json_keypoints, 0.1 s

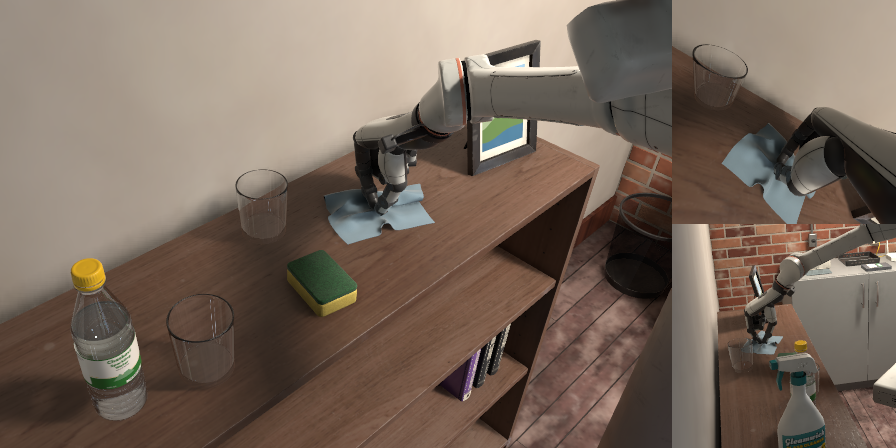R 564 309 969, 0 0 -100, 82 57 0, 0, tips 22 58 174, 24 75 174, 9 62 99, -14 58 89, -30 57 79. Camera -340 378 1631, 79 0 -62, 3 -100 3
{"arm": {"points": [564.3, 309.5, 1088.6, 555.6, 303.6, 968.6, 572.0, 315.1, 968.6], "thumb": [22.0, 57.9, 173.6], "index": [23.9, 75.0, 174.3], "middle": [9.1, 61.6, 98.9], "ring": [-14.1, 57.5, 88.7], "little": [-29.9, 56.5, 79.3]}}

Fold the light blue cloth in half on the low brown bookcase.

{"arm": {"points": [564.9, 310.0, 1083.5, 556.6, 304.1, 963.5, 573.0, 315.6, 963.5], "thumb": [23.2, 67.3, 170.5], "index": [25.0, 68.3, 172.3], "middle": [9.1, 61.6, 94.9], "ring": [-14.1, 58.5, 85.3], "little": [-29.9, 57.5, 76.3]}}
